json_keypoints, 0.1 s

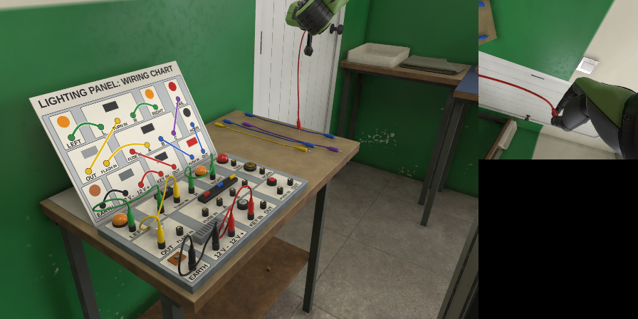R 211 -646 1176, -65 -72 -24, 71 -69 15, 0, tips 15 37 124, 16 59 126, 7 45 63, -10 43 55. Camera 512 490 1332, -7 -88 -47, -100 8 1
{"arm": {"points": [289.6, -559.3, 1204.5, 204.2, -638.7, 1174.3, 218.5, -652.6, 1177.3], "thumb": [15.4, 36.8, 124.4], "index": [16.0, 59.0, 125.6], "middle": [6.8, 45.1, 62.9], "ring": [-9.9, 43.1, 55.1]}}

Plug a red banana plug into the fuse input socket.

{"arm": {"points": [302.8, -570.4, 1223.8, 219.8, -651.7, 1192.0, 233.7, -665.2, 1196.8], "thumb": [17.3, 50.2, 120.1], "index": [17.6, 46.2, 121.6], "middle": [6.7, 45.0, 62.6], "ring": [-9.8, 42.8, 55.5]}}
